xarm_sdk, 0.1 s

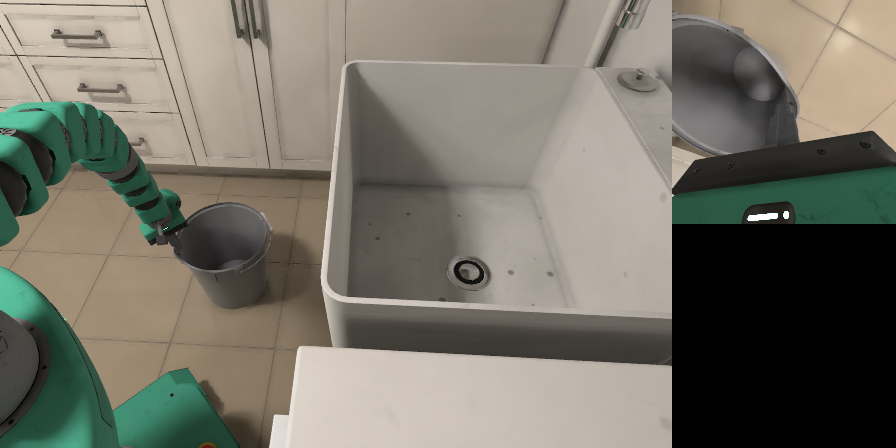R 421 455 302, 12 -2 -99, -98 14 -12, 0. Camera 222 -470 1317, 44 50 -75, 75 -66 -1
arm.set_servo_cartesian([420.7, 454.8, 302.2, -173.1, 0.0, -98.1])
arm.set_gripper_position(0)

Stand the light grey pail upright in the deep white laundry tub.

arm.set_servo_cartesian([421.9, 439.2, 301.4, -173.1, 0.0, -93.6])
arm.set_gripper_position(309)
